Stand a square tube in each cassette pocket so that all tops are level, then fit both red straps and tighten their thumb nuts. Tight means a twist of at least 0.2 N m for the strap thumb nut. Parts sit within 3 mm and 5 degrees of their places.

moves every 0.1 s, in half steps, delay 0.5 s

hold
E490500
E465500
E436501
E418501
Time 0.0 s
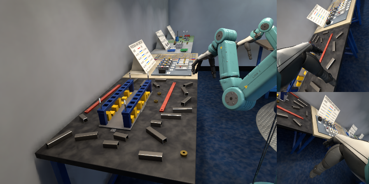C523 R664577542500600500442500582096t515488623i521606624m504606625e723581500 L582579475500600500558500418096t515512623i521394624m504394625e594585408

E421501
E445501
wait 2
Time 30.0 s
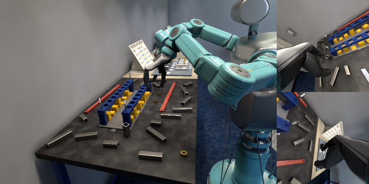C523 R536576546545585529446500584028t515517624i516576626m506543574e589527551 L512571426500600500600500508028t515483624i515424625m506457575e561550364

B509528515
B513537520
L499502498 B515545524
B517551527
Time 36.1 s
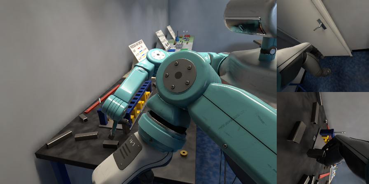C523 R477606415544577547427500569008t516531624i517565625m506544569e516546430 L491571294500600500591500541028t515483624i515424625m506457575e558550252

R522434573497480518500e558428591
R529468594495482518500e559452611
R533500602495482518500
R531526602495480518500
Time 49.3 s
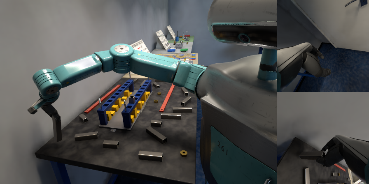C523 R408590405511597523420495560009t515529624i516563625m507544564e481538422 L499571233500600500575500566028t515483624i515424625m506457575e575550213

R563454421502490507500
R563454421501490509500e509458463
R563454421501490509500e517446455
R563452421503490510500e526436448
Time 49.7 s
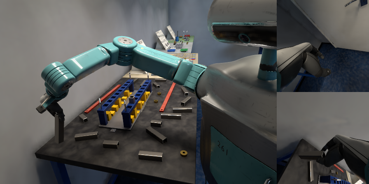C523 R419581391503596526417488554010t515529624i516563625m507545563e484531422 L498571233500600500575500566028t515483624i515424625m506457575e575550213

R563454423503490510500e530438443
R563454423500490511500e530446443
R563454421500490511500e537446441
R559460426501490509500e534456442
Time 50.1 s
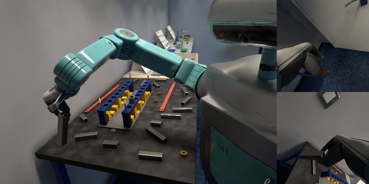C523 R434570372493596528413481546010t515529624i516563625m507545563e485524417 L498571233500600500575500566028t515483624i515424625m506457575e575550213

R552468434502492507500e530468449
R540480451500494504500
R528490466499496504500
R516498480499498502500t505530488
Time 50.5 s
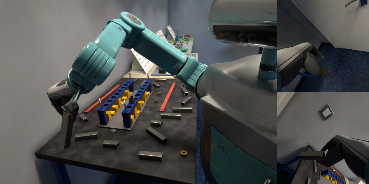C523 R447561356484595528412473539010t515529624i516563625m507545563e491512405 L498571233500600500575500566028t515483624i515424625m506457575e575550213

R507500492
hold
hold
B499499500
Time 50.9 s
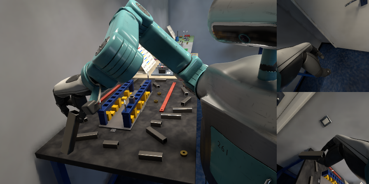C523 R456555344478593528411468534010t515529624i516563625m507545563e497505394 L498571233500600500575500566028t515483624i515424625m506457575e575550213

B497497500
B493491500
B488485500
B484478500
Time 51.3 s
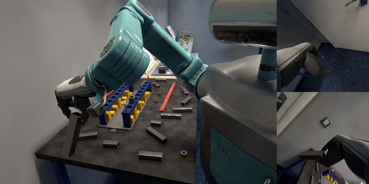C523 R458555342477593528411468534010t516529624i516563625m507545563e498504392 L498571233500600500575500566028t515483624i515424625m506457575e575550213

R501498503 B479472501
B475467501
B471462501
B468457501
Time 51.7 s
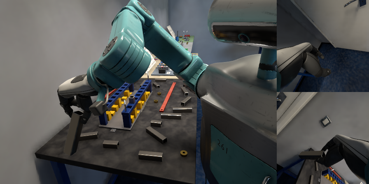C523 R459555345477593528411468534010t516529624i516563625m507545563e498504394 L499572236500600500575500566028t515483624i515424625m506457575e575550215

B464453501
B462450501
B460448501
B459446501
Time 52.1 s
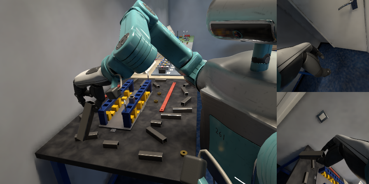C523 R463555360477593528411468534010t516529624i516563625m507545563e502504408 L504571251500600500575500566028t515483624i515424625m506457575e580550229

B458444501
B457443501
B457444501
B458445501
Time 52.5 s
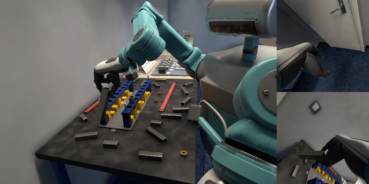C523 R471555385477593528411468533010t516529624i516563625m507545563e509504432 L512571276500600500574500567028t515483624i515424625m506457575e587550253

B460447501
B462449501
B464453501
B466456501
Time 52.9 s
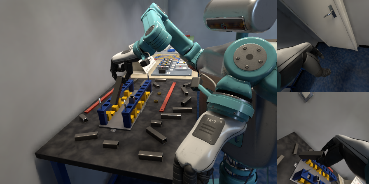C523 R478555411477593528411468533010t516529624i516563625m507545563e518504461 L520571302500600500574500567028t515483624i515424625m506457575e596550283

B470460501
B474465501
B478471500
B482477500
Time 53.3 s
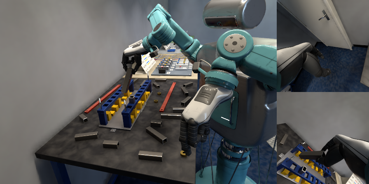C523 R488555442477593527411468533010t516529624i516563625m507545563e526504489 L529571334500600500574500567028t515483624i515424625m506457575e605550311

B486482500
B491488500
B496495500
hold
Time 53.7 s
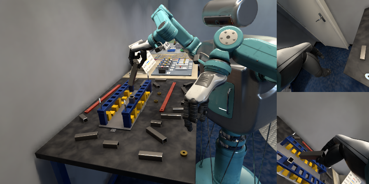C523 R493555462477593527411468533010t516529624i516563625m507545563e532504510 L535571354500600500574500567028t515483624i515424625m506457575e612550332

hold
hold
hold
hold
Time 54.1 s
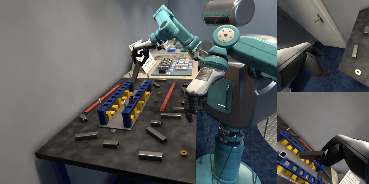C523 R496555471477593527411468533010t516529624i516563625m507545563e535504520 L538571362500600499574500567028t515483624i515424625m506457575e614550342

hold
R501510496 L493512506505494504500
R502522494 L487524512509488510500
R503532493 L482540514514482514500
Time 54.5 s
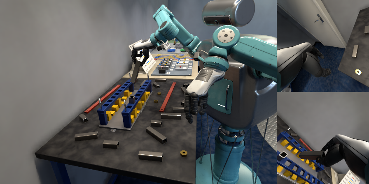C523 R496555470477593527411468533010t516529624i516563625m507545563e535504520 L538571362500600500574500567028t515483624i515424625m506457575e614550342

R502534494 L482548514517478517500
R501532496 L481554516518476520500
R501524498 L481554516515476521500
R501514498 L481556516515476523500
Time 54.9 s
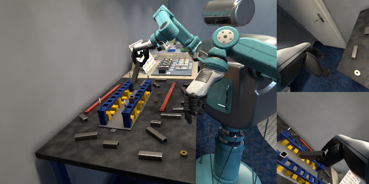C523 R496557470477593527411468533010t516529624i516563625m507545563e535505520 L537573363498600502572500569028t515483624i515424625m506457575e614550342

L483556517515476523500
L483556517515476523500
L483556517512476524500
L483558517512476524500
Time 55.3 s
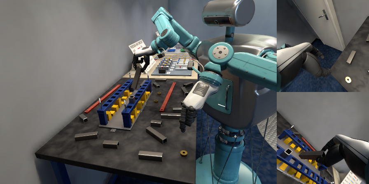C523 R496564469477593528411468533010t516529624i516563625m507545563e533507518 L532583366484598512560500580028t515483624i515424625m506457575e615555342

L485558518511476526500
L485558518510474525500
L485556518508476524500
L488552515507480522500
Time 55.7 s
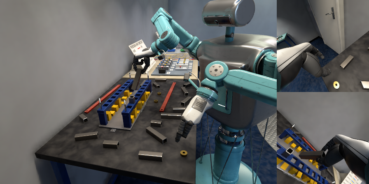C523 R496565469477593527411468533010t516529624i516563625m507545563e532508517 L528594370466592517545500589028t515483624i515424625m506457575e615562342

L492542510504484519500
L496526505502490511500
L497512501
L500504500500498500500
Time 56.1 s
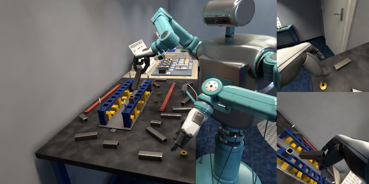C523 R496565468477593527411468533010t516529624i516563625m507545563e532508517 L524606373447583516529500596028t515483624i515424625m506457575e613570343

hold
hold
hold
R500516500499498502500
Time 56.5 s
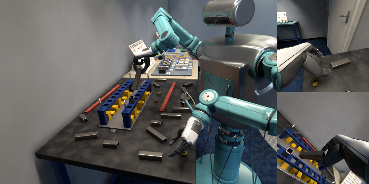C523 R496565469477593527411468533010t516529624i516563625m507545563e532508517 L522613375437576513519500598028t515483624i515424625m506457575e611577345

R499532502498496506500
R499542502496496505500
R501540503497498503500
R502526501
R502510501
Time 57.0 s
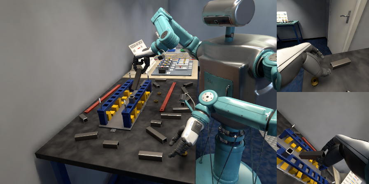C523 R496565469477593527411468533010t516529624i516563625m507545563e532508517 L522613375437577512519500598028t515483624i515424625m506457575e611578346

hold
R500500500
Rt503531487
hold
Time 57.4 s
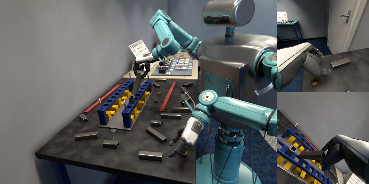C523 R496573469474593525411466531010t516529624i516563625m507545563e530511517 L522613375437577512519500598028t515483624i515424625m506457575e611578346

hold
R502504501497498501500
R504510501497498503500
R502514501
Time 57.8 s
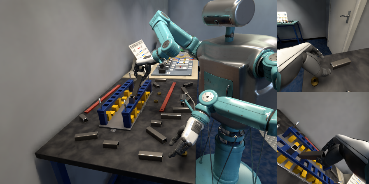C523 R496574469473593525411466531010t516529624i516563625m507545563e529511517 L522613375437577512519500598028t515483624i515424625m506457575e611578346

R502512501
R504508501
R507502503
R510498506
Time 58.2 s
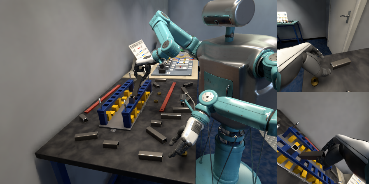C523 R496575469473593524411466531010t516529624i516563625m507545563e529511517 L522613375437577512519500598028t515483624i515424625m506457575e611578346

R510496506501500498500
R497494497505500487500
R480494486513500473500
R469494480517500466500
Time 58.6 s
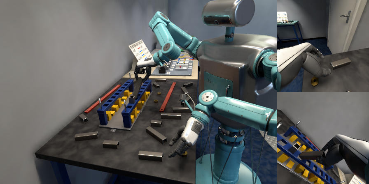C523 R497577469472593523411466531010t516529624i516563625m507545563e528512517 L522613375437577512519500598028t515483624i515424625m506457575e611578346

R465498480517498466500
R462502481516498465500
R464504482515500467500
R473504485512500475500
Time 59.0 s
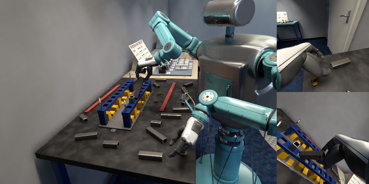C523 R498577470475594525410468530010t516529624i516563625m507545563e529512517 L522613375437577512519500598028t515483624i515424625m506457575e611578346

R485504490508500486500
R493504495
R496504499
R498504499
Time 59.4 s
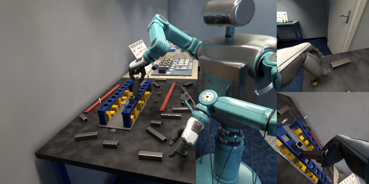C523 R492577466499593537405488527010t517529624i516563625m507545563e526516512 L522613375437577512519500598028t515483624i515424625m506457575e611578346

hold
hold
hold
R498512499 L489504502
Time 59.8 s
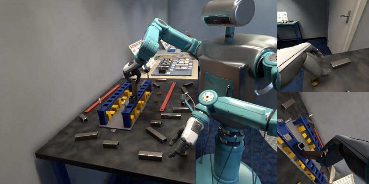C523 R488578464510590542404498527010t517529624i516563625m507545563e526520507 L522613375437577512519500598028t515483624i515424625m506457575e611578346

R496526499 L479508505t501499500i500501500
R496540499 L469514507500502500500t501494499i500505499m500500499
R498548499 L466520506t500497500i500502500m501500500
R500554500 L467526507500502500500t500496500i500504500
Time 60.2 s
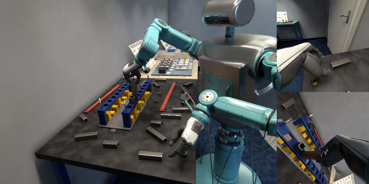C523 R488578464510590542404498527010t517529624i516563625m507545563e525521506 L522613375437577512519500598028t515483624i515424625m506457575e611578346

R500554500t502524492i504477491e492520493 L472530506t500489498i501511498m500500498e479508511
R500546500t501508498i501492498e496514494 L480530503t500497500i500504500m499500500
R501534498t500499500i499500500 L487524501t500498501i500503501
R501518498t499499500i497501500 L493514502t500500501i499496501m500500501
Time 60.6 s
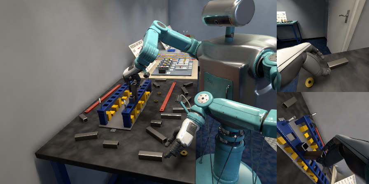C523 R487585464510590542404498527010t516529624i516563625m507545563e524523506 L517615376437577513520500598023t515480624i515427625m506457574e607579347

Rt500499500i499501500 Lt500497500
R500500500t500498500i499502500 Lt500495500
Rt500495499i500505499m500500502
Rt499490500i499512499m500499505 Lt500496500i500499500
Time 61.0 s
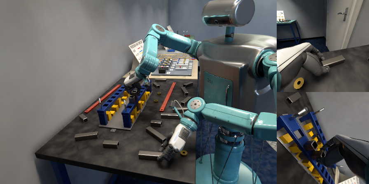C523 R487595464510590542404498527011t517528624i518564626m507545563e523527505 L511621377437577513520500598014t515474623i516432625m506457573e603581350

Rt499492500i499510500m500500506 Lt500496500
Ri499506500m499500506 Lt500496500
Rm499500505 Lt500496500
Rm500499505 Lt501494498i501508499
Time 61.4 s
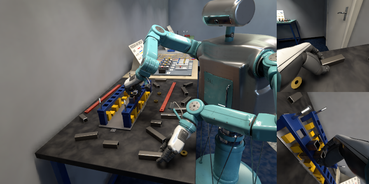C523 R487596464510590542404498527015t516526624i516566626m507545563e522529504 L511623377437577513520500598014t515472624i515430625m506457574e602582350

Lt502482493i503520494m500500497
L501500498t503472487i504530489
Lt503471487i504530489m500500497
L500500500i504530489m500500497
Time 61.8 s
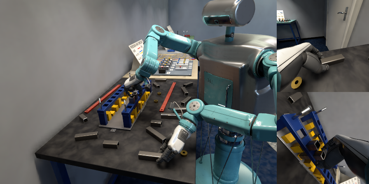C523 R487597464510590542404498527028t515517624i515577625m506544570e522529504 L511623377437577513520500598010t515468625i515429625m506457574e602582350

Lm500500497
Lt505472487m500500497
Lt507472487i496529488m500500497
R500496500 L500500500
